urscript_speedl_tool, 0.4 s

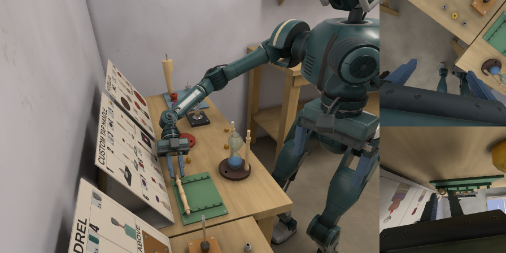R -82 567 637, 15 52 -84, 96 14 25, 24. L 248 343 392, 0 100 0, -57 0 82, 110. Base. Camera 1423, -4 52 85, 100 7 0

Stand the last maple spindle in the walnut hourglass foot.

speedl(in_tool([0.015, 0.003, 0.010, 0.00, 0.00, 0.00]), a=5) # right
rq_move(198) # right
speedl(in_tool([0.000, 0.000, 0.000, 0.00, 0.00, 0.00]), a=5) # left
rq_move(0) # left
set_base([0.000, 0.000, 0.000])
